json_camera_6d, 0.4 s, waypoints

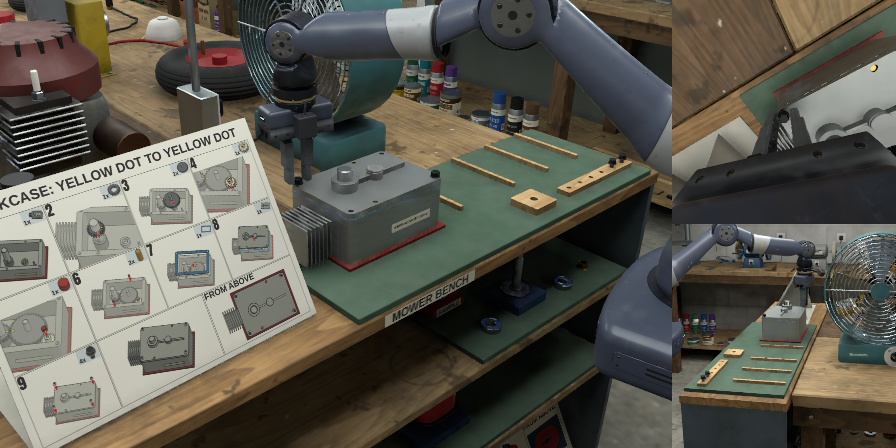R -62 -82 1257, 1 88 47, 88 -23 41, 20. Base. Camera 653, 0 -88 -48
{"arm": {"position": [-0.062, -0.082, 1.257], "rotation": [-0.475, -0.412, 0.778, 0.880, -0.233, 0.414], "gripper": 0.020}, "base": [0.000, 0.000, 0.000]}

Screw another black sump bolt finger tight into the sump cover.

{"arm": {"position": [-0.062, -0.081, 1.257], "rotation": [-0.994, -0.041, 0.097, 0.104, -0.480, 0.871], "gripper": 0.020}, "base": [0.000, 0.000, 0.000]}
